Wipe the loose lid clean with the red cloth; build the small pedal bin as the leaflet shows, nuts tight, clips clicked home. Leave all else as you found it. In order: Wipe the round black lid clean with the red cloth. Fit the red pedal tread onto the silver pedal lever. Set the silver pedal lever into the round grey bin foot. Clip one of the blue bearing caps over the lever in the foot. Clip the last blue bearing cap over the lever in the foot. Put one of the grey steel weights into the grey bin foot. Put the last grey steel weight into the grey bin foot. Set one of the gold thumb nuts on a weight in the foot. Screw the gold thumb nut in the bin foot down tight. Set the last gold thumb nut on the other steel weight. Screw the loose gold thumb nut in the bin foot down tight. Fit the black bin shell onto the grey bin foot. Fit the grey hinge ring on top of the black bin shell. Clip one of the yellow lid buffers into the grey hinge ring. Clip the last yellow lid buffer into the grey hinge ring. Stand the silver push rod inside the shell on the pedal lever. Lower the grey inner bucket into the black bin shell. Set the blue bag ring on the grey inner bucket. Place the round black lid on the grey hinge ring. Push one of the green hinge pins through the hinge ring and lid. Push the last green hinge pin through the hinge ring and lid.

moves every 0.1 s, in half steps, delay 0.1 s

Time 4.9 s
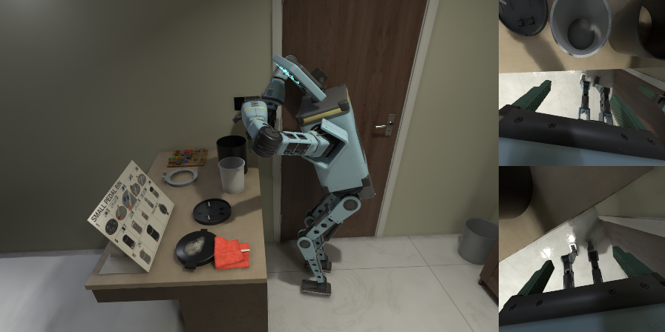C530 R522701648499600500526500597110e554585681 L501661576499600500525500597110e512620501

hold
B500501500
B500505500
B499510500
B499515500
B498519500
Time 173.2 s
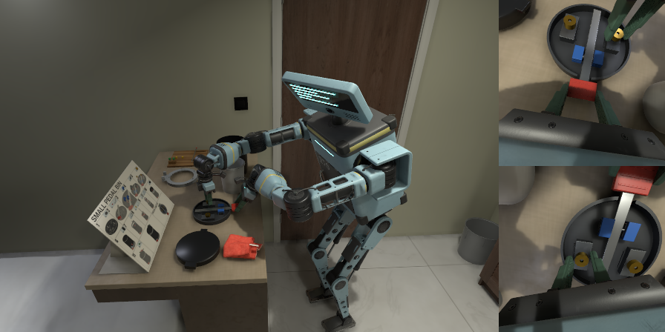C530 R442715538500600501554501416031e502660585 L476716528442581497493499600049e538664460

R501498498500382500500
R500500500498382499500
R500502500498382499500
R500500500500382500500
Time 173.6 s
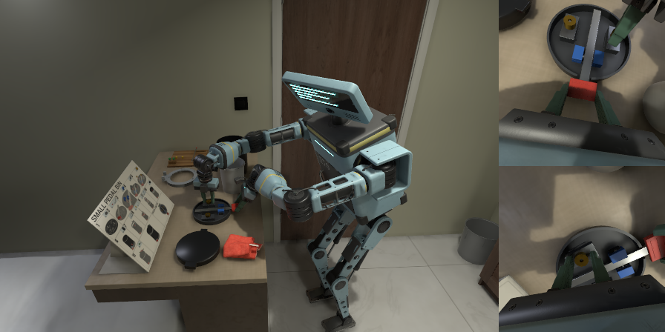C530 R442715538500600500599500489031e502659585 L476716528442581497493499600049e538664460

R500500500500382500500
R500500500501382498500
R500500500501382498500
R500500500500382500500
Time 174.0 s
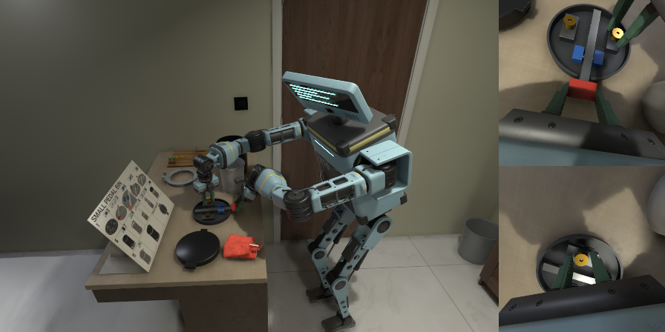C530 R442715537500600501571499570031e502658585 L476716528442581497493499600049e538664460

R500498500500382500500
R500500500500384500500
R500500500500384497500
R500500500501390498500
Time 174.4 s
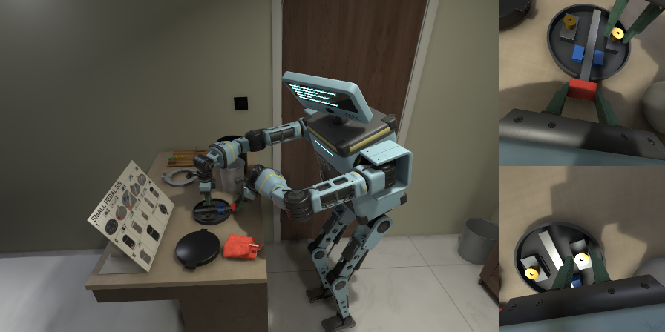C530 R442715537500600501491499600031e502657586 L476716528442581497493499600049e538664460

R500500500500430500500
hold
hold
R500500500500500500500
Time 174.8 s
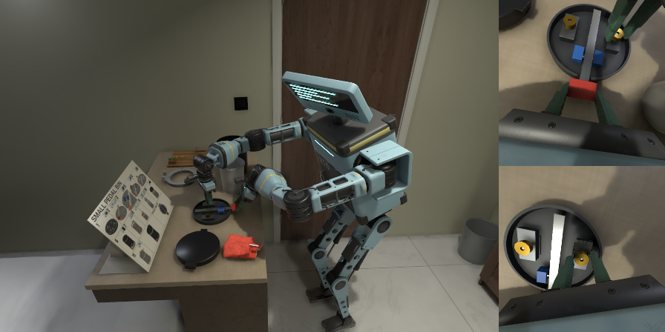C530 R442715537500600501451499587031e502657586 L476716528442581497493499600049e538664460

hold
R500500500500502500468
R500500500500506500500
R501500498500518500500
R500500500500556500500
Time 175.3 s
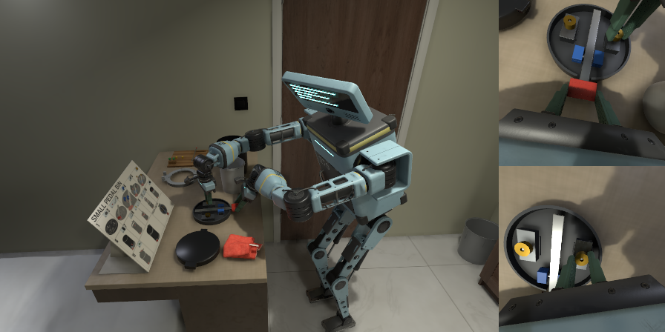C530 R442715538500600501454499589023e502657586 L476716528442581497493499600049e538664460

R500500500500596500500e502510497
R500500500500614500500
R500500500500618500500
R500500500500618500500
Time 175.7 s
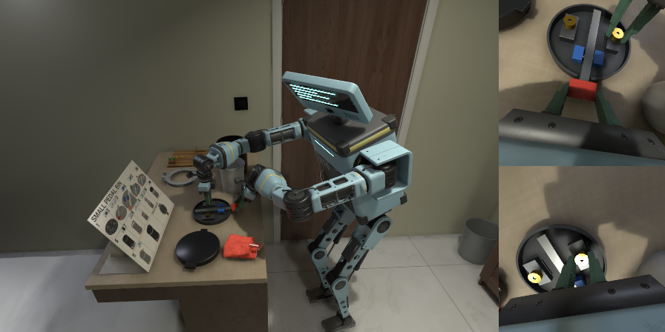C530 R442715537500600501523499597023e502658585 L476716528442581497493499600049e538664460

R500500500502618501500
R500500500502618501500
R502500501499618502500
R502498501499618502500
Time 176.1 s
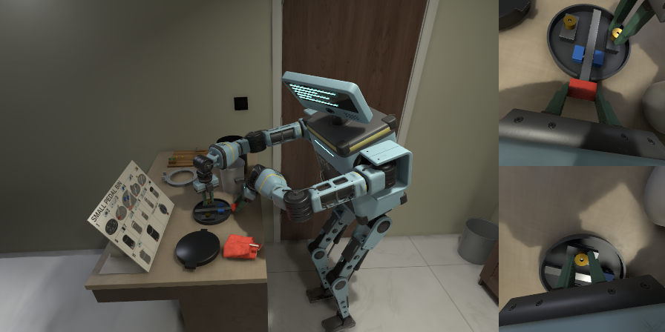C530 R442715537500600501590500544023e502659585 L476716528442581497493499600049e538664460

R502498501500618500500
R500498500500618500500
R500498500502618501500
R502498501502618501500
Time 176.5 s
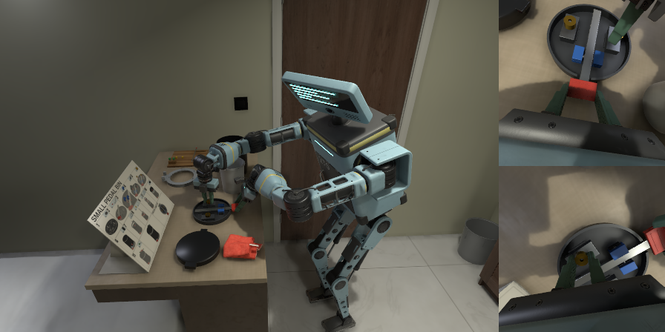C530 R442715537500600500591500458023e502659585 L476716528442581497493499600049e538664460

R502498501500618500500
R500498500500616500500
R500498500500618500500
R501498498502618501500
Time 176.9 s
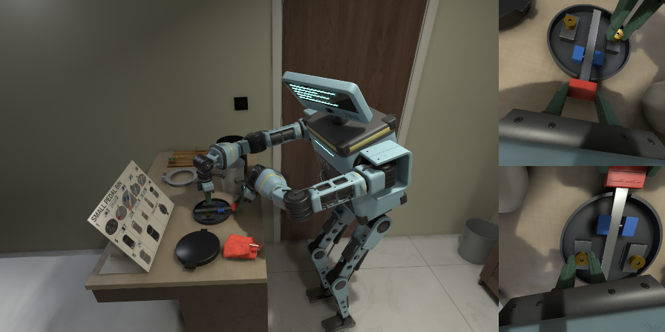C530 R442715538500600500525500403023e502660585 L476716528442581497493499600049e538664460

R501498498502618501500
R501498498500618500500
R501498498500618500500e505510496
R501498498499618502500
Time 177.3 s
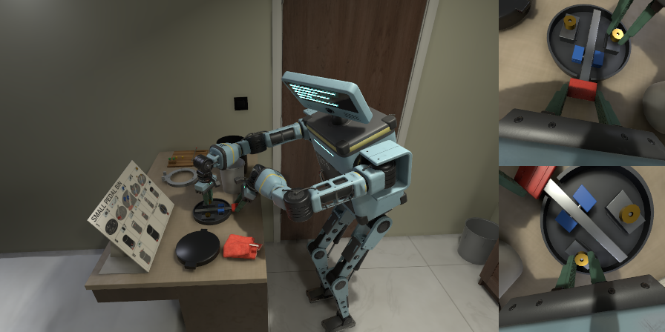C530 R442715538500600501441501420023e503661585 L476716528442581497493499600049e538664460

R501498498499618502500
R500498500500616500500
R500498500500616500500
R500498500500618500500
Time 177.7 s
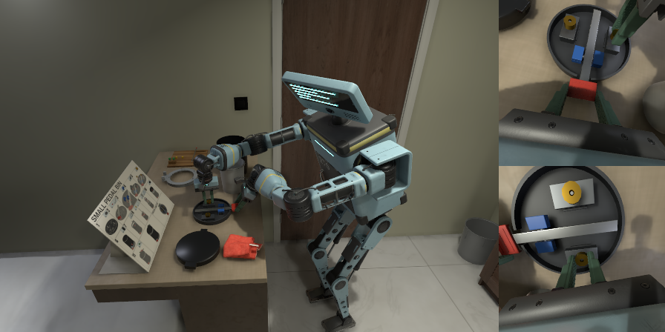C530 R442715537500600501400500494022e503663584 L476716528442581497493499600049e538664460

R500498500500610500500
R500498500500570500500
hold
hold
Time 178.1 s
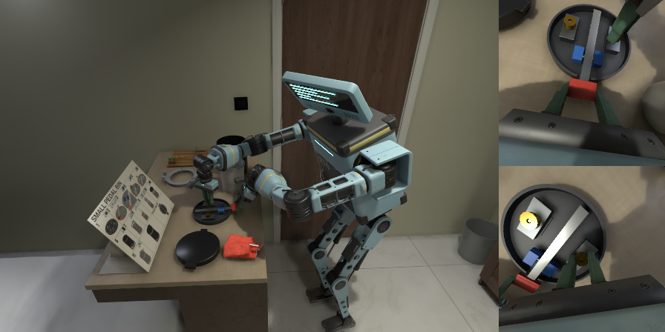C530 R442715537500600500416500555022e503663584 L476716528442581497493499600049e538664460

hold
R500498500500494500510
R500498500500482500509
R500498500500446500500
